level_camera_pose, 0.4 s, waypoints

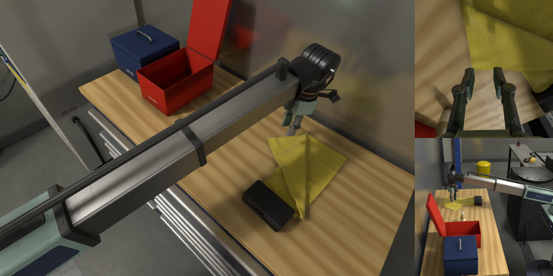R 272 530 484, -1 100 -1, 13 -1 -99, 31. Base. Camera 624, 2 77 63, 100 -3 0
R568633371499600499513499401031 B500500500

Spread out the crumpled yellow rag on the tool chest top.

R568632375500600500509500400031
